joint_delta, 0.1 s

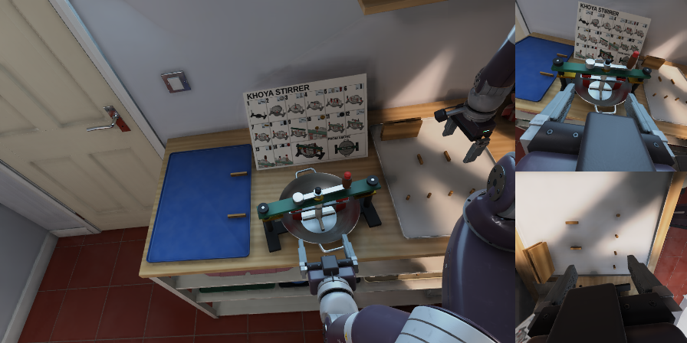R joints 91 22 39 103 1 16 62, 54 -514 195, 0 0 -100, -44 90 0, 94. L joints -26 13 84 70 -50 -58 10, 380 -131 229, 29 -87 -40, -95 -32 0, 94. Torso joints 910. Base. Camera 339 147 937, 29 -52 -80, -95 -26 -18

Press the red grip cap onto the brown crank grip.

done
